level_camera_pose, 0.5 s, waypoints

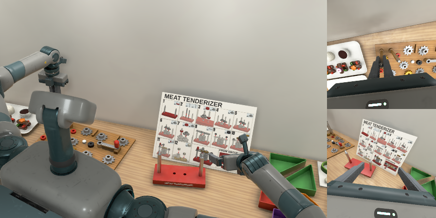R 269 941 1075, -14 55 83, 99 0 17, 128. L -489 1032 1532, 0 100 0, 96 0 -29, 12. Base. Camera 1169, 1 57 82, 100 -2 0
R567735519486555583599500517128 L378758633500600500596500471012 B500500500

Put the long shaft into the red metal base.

L380718632500600500596500471000
